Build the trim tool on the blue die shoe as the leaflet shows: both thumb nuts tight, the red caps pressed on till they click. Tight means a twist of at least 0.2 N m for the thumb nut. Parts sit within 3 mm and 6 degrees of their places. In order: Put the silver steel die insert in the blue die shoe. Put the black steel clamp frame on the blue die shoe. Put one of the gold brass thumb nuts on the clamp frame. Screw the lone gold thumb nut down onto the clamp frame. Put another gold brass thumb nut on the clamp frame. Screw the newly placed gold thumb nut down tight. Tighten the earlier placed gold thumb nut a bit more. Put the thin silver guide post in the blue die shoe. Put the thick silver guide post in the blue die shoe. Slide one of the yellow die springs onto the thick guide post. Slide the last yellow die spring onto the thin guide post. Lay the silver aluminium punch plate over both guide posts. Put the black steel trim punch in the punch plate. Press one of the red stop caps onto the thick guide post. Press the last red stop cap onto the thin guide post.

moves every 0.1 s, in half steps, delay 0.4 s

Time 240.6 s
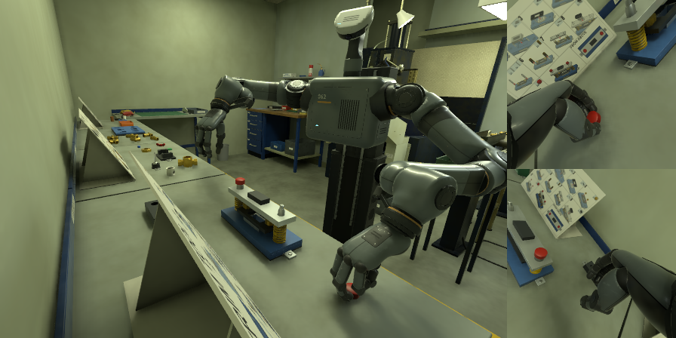C518 R468552445500600500447500415035t516521624i526573625m506573624r487540567e479502557 L549591345500600500595500532020t517470623i525433624m506434624r487460564e649548397

L500490503r500499497
L497480506
L490468512
L479456522r500499498
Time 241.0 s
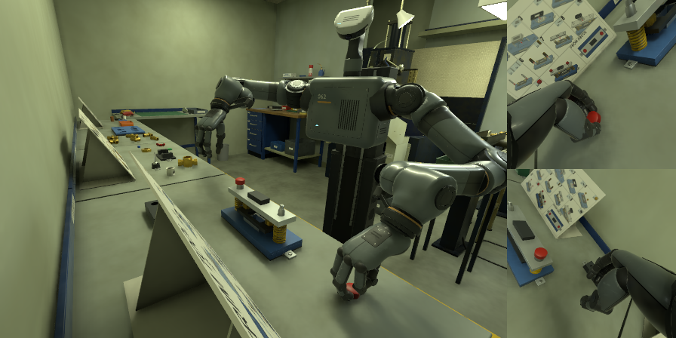C518 R468552445500600500447500415035t516521624i526573625m506573624r487540567e479502557 L549591345500600500595500532020t517470623i525434624m506434624r487460561e649548397

L465444539
L453438555
L444436563
L441436566
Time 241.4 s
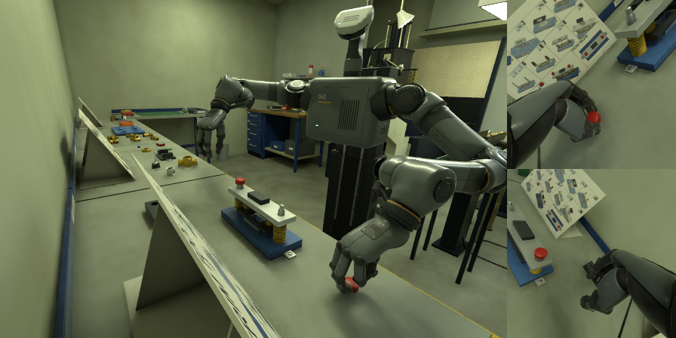C518 R468552445500600500447500415035t516521624i526573625m506573624r487540567e479502557 L548587346499600500595501532020t517470623i525434624m506434624r487459558e649547396

L440436567
L440438567
L443450568
L446464565
